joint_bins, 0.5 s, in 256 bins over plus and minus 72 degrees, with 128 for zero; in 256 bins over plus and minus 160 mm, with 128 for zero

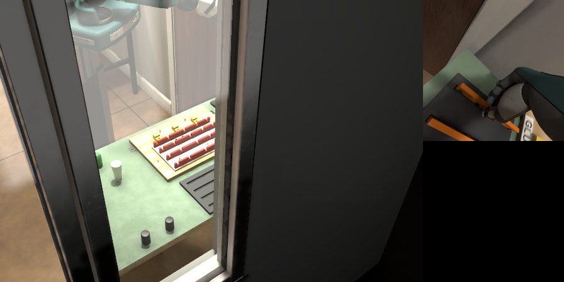R joints -33 93 38 26 -25, 639 372 14, -2 -31 -95, 58 77 -27, 3, tips 14 28 126, 21 44 117, 5 47 119. Torso joints 838. Base. Camera 1104 -1374 1257, -29 69 -66, 92 39 1

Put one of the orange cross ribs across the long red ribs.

130 93 168 124 125 0 128 127 128 128 128 128 128 128 128 128 128 128 128
